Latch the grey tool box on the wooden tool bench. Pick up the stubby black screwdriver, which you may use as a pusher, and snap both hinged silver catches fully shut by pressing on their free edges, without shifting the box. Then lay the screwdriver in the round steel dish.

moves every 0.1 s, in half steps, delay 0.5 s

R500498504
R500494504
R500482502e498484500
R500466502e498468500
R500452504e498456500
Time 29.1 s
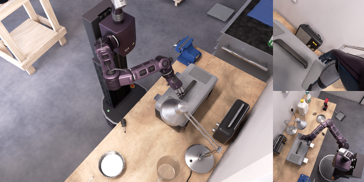C558 R547757409500600500577500436081t513490603i518589604m503590605r489590602l476588586e466714399

R500448504e498454500
R500452504e498456500
R500458502e498460500
R500460502e498462500
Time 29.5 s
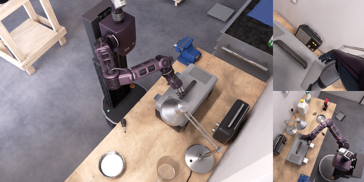C558 R547755409499600500577500436081t513490603i518589604m503590605r489590602l476588586e466712399

R500464504e500464498
R500458504e500460498
R500454504e498456498
R500458502e498456498
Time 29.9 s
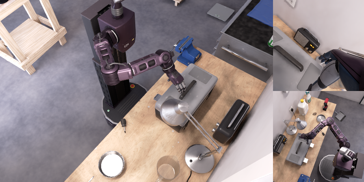C558 R547745409499600500577500436081t513490603i518589604m503590605r489590602l476588586e466703399

R500474504e498466498
hold
hold
hold
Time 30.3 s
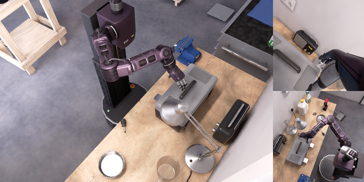C558 R547735409499600500577500436081t513490603i518589604m503590605r489590602l476588586e466693399

hold
hold
R498498504
R496506508508504500500
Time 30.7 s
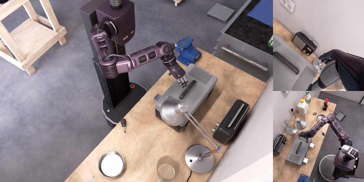C558 R547733409500600500577500436081t513490603i518589604m503590605r489590602l476588586e466689399

R488522514522508498500
R478542526540516498500
R468556538558526498500
R458564550576538500500
R450562558592550505500
R442558566606562511500
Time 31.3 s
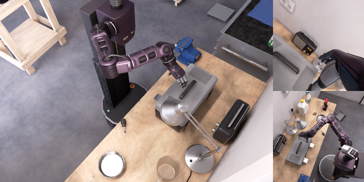C558 R547733410500600504576503435081t513490603i518589604m503590605r489590602l476588586e465690398

R436544564618576517500
R432528556626588525500
R432514540632600537500
R432506520636606549500e380550521
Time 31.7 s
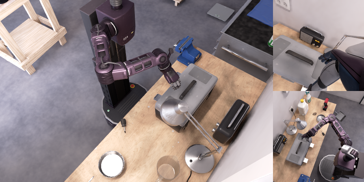C558 R541743417504592539564527429081t513490603i518589604m503590605r489590602l476588586e459698395

R434502498638610559500e376536531
R432502478638612567500e376512541
R426508460640614573500e380486549
R420518450638614577500e390464551
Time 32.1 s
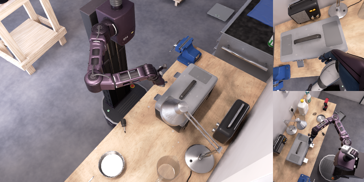C558 R528751433539530587517590461081t513490603i518589604m503590605r489590602l476588586e437714394

R416528447630608577500e408446551
R412534451624604575500
R410536457616602571500
R412536469604594563500e466414538
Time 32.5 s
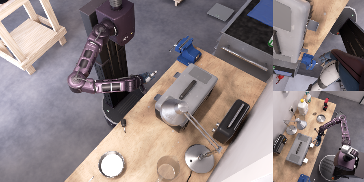C558 R518750431587492549483588544081t513490603i518589604m503590605r489590602l476588586e418718399

R416532477592590559500
R422528488580582554500
R432522494566572546500
R444516500552558536500
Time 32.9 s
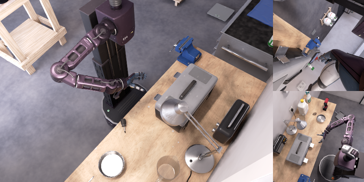C558 R498758416588541475526502596081t513490603i518589604m503590605r489590602l476588586e395706412

R458512502538546528500
R470508504526534520500
R484504504514518512500
hold
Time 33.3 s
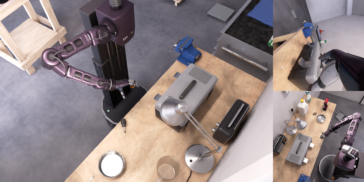C558 R482765411548583472577475559081t513490603i518589604m503590605r489590602l476588586e393692417

hold
R502500500500500500500
hold
R502504498t500506501i500494501m500493500r500493500l500495503
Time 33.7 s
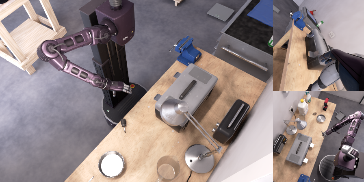C558 R471768411522597487596481521081t513490603i518589604m503590605r489590602l476588586e395682419

R504520484t500505501i500495501m500499500r500494500l500496502
R504540468t500517503i500491502m500494500r500493500l500495503
R502560450t500506500i500495500m500495500r500495500l500496502
R502572438m500495500r500495500
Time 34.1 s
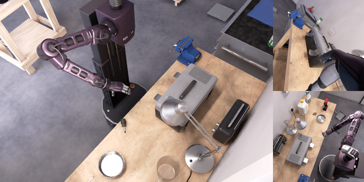C558 R470769411519598489597483518081t513490603i518589604m503590605r489590602l476588586e395681419

R502576434i500498499m500495500r500497500
R502576436t500509500i500496500m500496500
R506578446t500499500i500499500m500498500
R508582458i500501500
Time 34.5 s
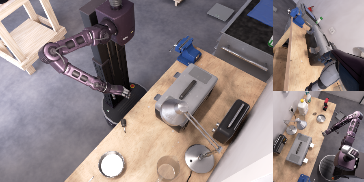C558 R470774407519597489597483518071t513500605i518582606m503585605r490583602l477582589e396685417

R504584472
R500584484t500498500
R500578494
R502570500
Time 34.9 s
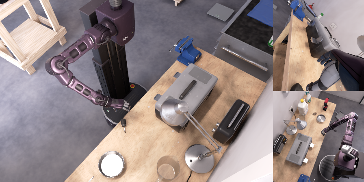C558 R470790394519598490597483518061t513504605i518577605m503579605r490579602l476580590e401698409

R502556502
R502542502
R502524502
hold
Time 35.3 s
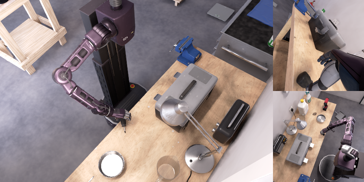C558 R470809388520598490597482518066t513500605i518579605m503579605r490579602l476580590e399724411

hold
hold
hold
hold
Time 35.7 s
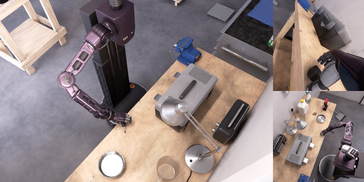C558 R470818388519598489597483518066t513500605i518579605m503579605r490579602l476580590e400733413

Rt500504500i500495500m500495500r500495500l501496502
hold
Ri500495500m500495500r500495500
Rt500504500i500495500m500495500r500495500l500493501
Rt500504500i500495500m500495500r500495500
Ri500495500m500495500r500495500l500495500
Rt500504500i500495500m500495500r500495500l500496500
Rt500504500i500495500m500495500r500495500l500496500
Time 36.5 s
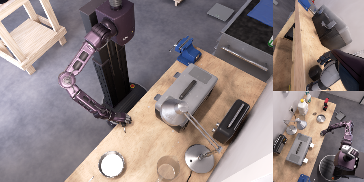C558 R470819388519598489597483518059t513503605i518574605m503575605r490575602l477577591e400734413

Rt500504500i500495500m500495500r500495500l500495500
Rt500504500i500495500m500495500r500495500l500496500
Rt500504500i500495500m500495500r500495500l500496500
Rt500504500i500495500m500495500r500495500l500495500
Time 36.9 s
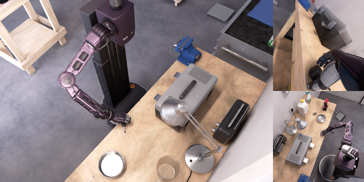C558 R470819388519597489597483518050t513506605i518569605m504569605r490569602l477570592e400734413

Rt500505500i500495500m500495500r500495500
Rt499505500i500495500m500495500r500495500l500495500
Rt499500500i500495500m500495500r500495500l500495500
Rt500507499i500497499m500499499r500495500l500495500
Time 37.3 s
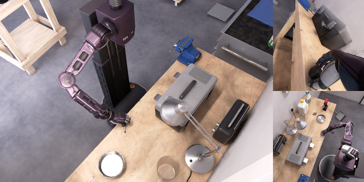C558 R470819388519597489597483518041t513510605i518563605m504564605r490564602l477565592e400734413

Rt502521495i500491497m500496498
Rt503534489i500486495m500493497
Rt503535488i499483495m500491497r500495498
Rt503534488i499481494m500489496r500494498l500498500
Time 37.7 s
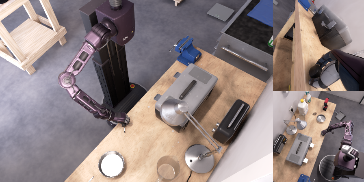C558 R470819388519597489597483518032t513514605i518558606m504558606r490557602l477559592e400734413

Rm500488496
Rl500498500
hold
hold
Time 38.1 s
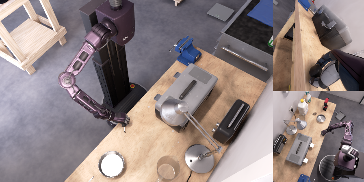C558 R470819388519597489597483518029t513516604i518557605m503558605r490554602l477555592e400734413

R502492502
R502476502
R506460510500498496500t500533487
R516450526504494490500
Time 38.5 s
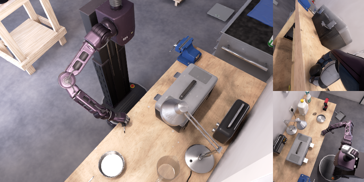C558 R470819388519597489597483518027t515517604i518557605m503557605r489552602l477553592e401734413

R530454546506490480500
R542470566510486472500
R550488580512484464500
R553496582512482462500
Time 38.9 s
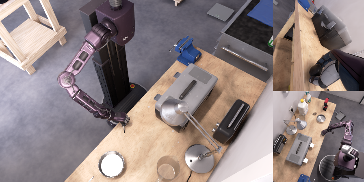C558 R471816388520597489597483518027t515517604i518556605m503557605r489552602l477553592e400730412

R555498582512482462500
R559498584512482462500t499532488i499481493
R559498582512482462500
R561500580512482460500
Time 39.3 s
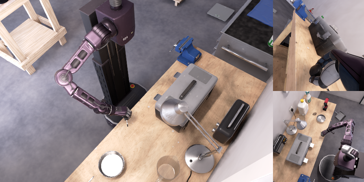C558 R477808399535594496591467524026t515518604i518556605m503557605r489552602l477553592e397733416

R563502580514482460500
R568500578514482462500
R566500572512484464500
R556500560510488470500
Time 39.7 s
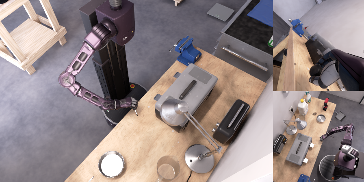C558 R488807414556583508578445530026t515518604i517556605m503557605r489552602l477553592e398745422

R538500544506492478500t498532487
R518498522502496490500
R504500508
hold
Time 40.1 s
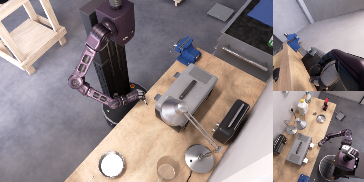C558 R503807433576560525552421532026t514518604i516556605m503557605r489552602l477553592e409765433

hold
R512498488
R524496474500498500500
R528496468
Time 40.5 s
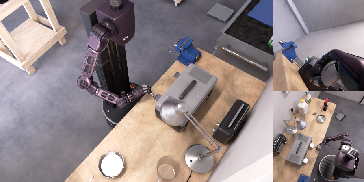C558 R510806441582549531539414531026t512517604i516556605m503557605r489553602l477553592e414770436

R524496472
R514496486494500496500
R502494500488502490500
R490488512482502484500
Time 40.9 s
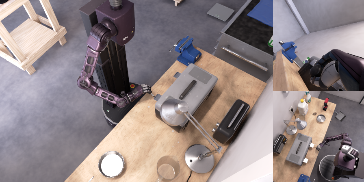C558 R511806440582549531540414531026t512517604i516556605m503557605r489553602l477553592e414770436

R484480516478500482500
R486472514478500482500
R494466506480500482500
R504460500486500488500
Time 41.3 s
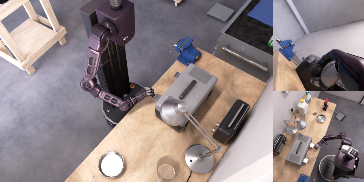C558 R515806434582548532538414533026t512517604i516556605m503557605r489553602l477553592e419771433

R512456492
R520458486502500502500
R524466484506500506500
R524478484508500506500e514496488
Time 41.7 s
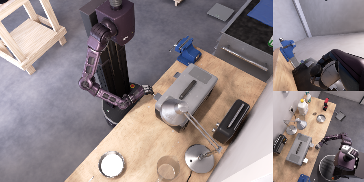C558 R513802436587542525529415544026t512517604i516556605m503557605r489553602l477553592e416771435

R518490488506500504500
R510496494504500502500
Rt501533488i501483494
hold
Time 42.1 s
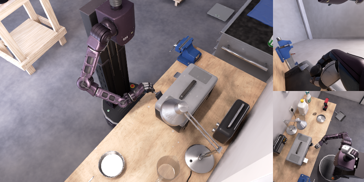C558 R515793435589539523525416548026t512517604i516556605m503557605r489553602l477553592e415769433

hold
hold
R502500502
R502500504
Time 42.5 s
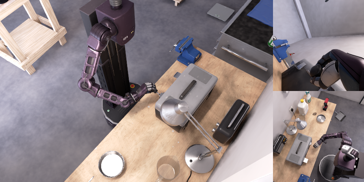C558 R518791432588541525528415545026t512517604i516556605m503557605r489553602l477553592e417768431

R502500504
hold
R502500502
hold
Rt502533488
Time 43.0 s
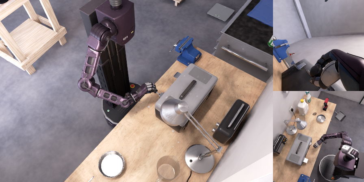C558 R518791432588541525528415545026t512517604i518555605m503557605r489553602l477553592e417768431

R498500510502500502500
R490502524504500504500
R494512546508500506500
R514526568510500508500
R535538584512500510500
R551542586510498510500
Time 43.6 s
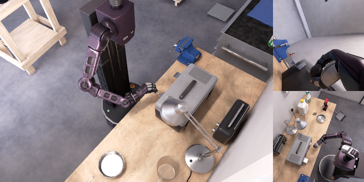C558 R518791432588541525528415545026t512517604i518555605m503557605r489553602l477553592e417768431

R559546586510498510500
R561548582510500510500t503533488
R564540576508500508500
R564526570504500506500
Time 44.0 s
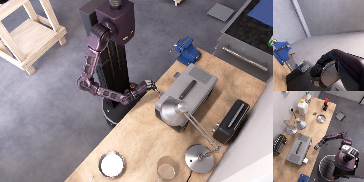C558 R518794441586544527531414540026t512517604i518555605m503557605r489553602l477553592e416770434

R566512568502500504500
R566504564
R564498552
R558496536
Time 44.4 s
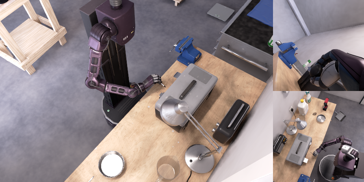C558 R529803458583547531537413533026t512517604i518555605m503557605r489553602l477553592e425777442

R542496520498500498500
R520496512492500494500
R500488508486500488500
R486478512482500486500
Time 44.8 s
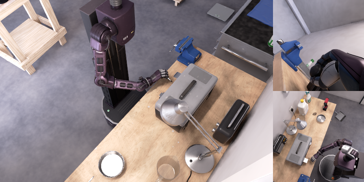C558 R544807474581548532539413531026t513517604i518555605m503557605r489553602l477553592e440783450

R484472514480500484500
R488466512482500484500
R500460504486500486500
R510454494
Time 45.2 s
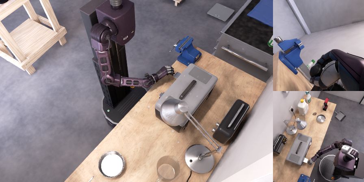C558 R551806478582548531538413533026t513517604i518555605m503557605r489553602l477553592e445784452

R518458488498500500500
R522466484504500504500
R524476482506500504500
R520486486506500504500
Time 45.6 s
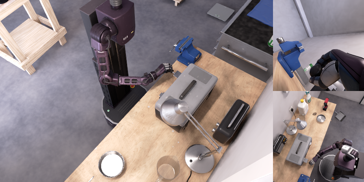C558 R548800479588541525527415545026t514517604i518555605m503556605r489552602l477553592e441784452

R514494490504500504500
hold
hold
Rt499533488i498482494m501490496r501495498
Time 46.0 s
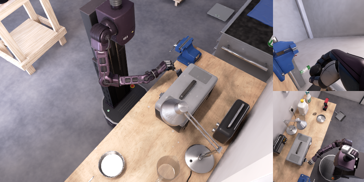C558 R551792477588541524527415546026t515517604i518555605m503556605r489552602l477553592e443782448

hold
R498500504
R486494512500502502500
R470488520502504506500
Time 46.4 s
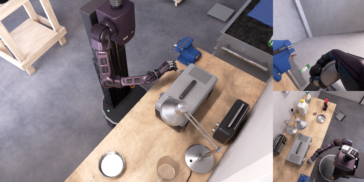C558 R554791475587543526529415543026t514517604i518555605m503556605r489552602l477553592e446781445

R444486506504508514500
R422488480506512522500
R416492443508518530500
R421498416508522534500
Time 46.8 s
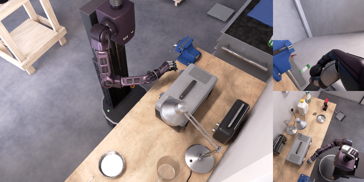C558 R554791475587543526529415543026t514517604i516555605m503556605r489552602l477553592e445782445

R425502402510524534500
R429506402510524534500t498533488i501483494r501496499
R429504402510526536500
R429504400510530536500
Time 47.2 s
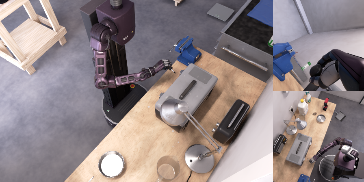C558 R543788475584550522539417539026t514517604i516555605m503556605r489552602l477553592e434779440

R429502400512532534500e442408456
R429502398512532534500
R429502398510534532500
R429506398508536532500
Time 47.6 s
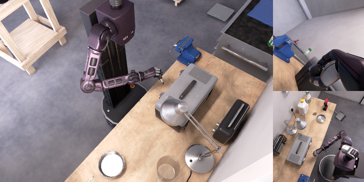C558 R524789453570570513567429523026t513517604i516555605m503556605r489552602l477553592e414760423

R431506398508536530500
R435506394508538530500
R443504390508538528500t502533488r501494498
R449504388506540528500
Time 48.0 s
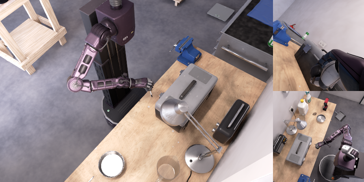C558 R510790435555583506583445504026t511517604i517555605m503556605r490553602l477553592e406746416

R453502384506542526500
R453504382504542526500
R457506380502542524500
R461508378500544524500
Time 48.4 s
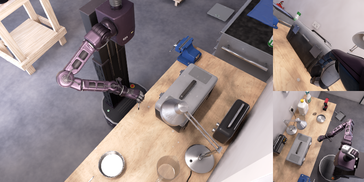C558 R495792413536593500591464479026t511517604i517555605m503556605r490553602l477553592e400727411

R463510378500544522500
R463510376500544522500
R467508374498544520500
R471506374494544520500
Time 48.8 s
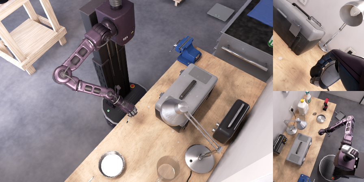C558 R484793390518598497586483452026t512517604i517555605m503556605r490553602l477553592e401716408

R471508376492542518500e558564486
R469514382492540518500
R473530396494532514500
R479550414494524510500t503533488r500494498
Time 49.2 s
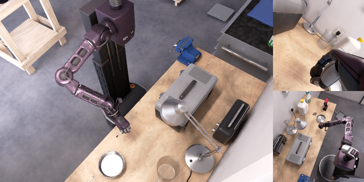C558 R474795364501600495569496428026t512517604i517555605m503556605r490553602l477553592e403722408

R486566436
R492572456
R496562476
R498546488
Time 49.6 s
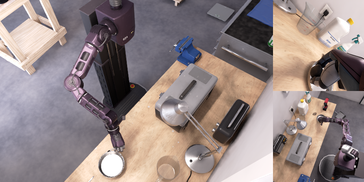C558 R467797339487599494545501411026t512517604i517555605m503556605r490553602l477553592e414734405

R500524498498500502500
R502508502
hold
hold
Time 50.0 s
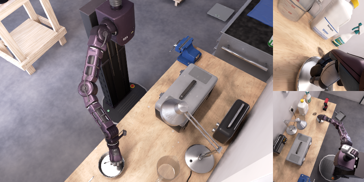C558 R463809324483598495535501406026t513517604i517555605m503556605r489552602l477553592e430744404

hold
hold
hold
R500496504
